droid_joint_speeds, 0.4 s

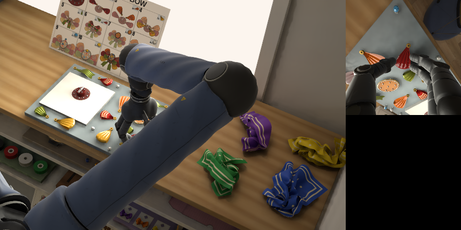R joints 123 11 -120 115 -56 20 34, 627 62 42, 0 0 -100, -92 39 0, 34, tips 0 -30 177, 15 25 178, -15 28 179. Torso joints 555. Camera -128 -841 1416, 48 48 -73, 76 -64 8

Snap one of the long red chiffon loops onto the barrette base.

[0.00, 0.00, 0.00, 0.00, 0.00, 0.00, 0.00, 0.90, 0.000, 0.036, -0.009, 0.000, -0.012, -0.006, 0.000, -0.026, -0.007, 0.000]
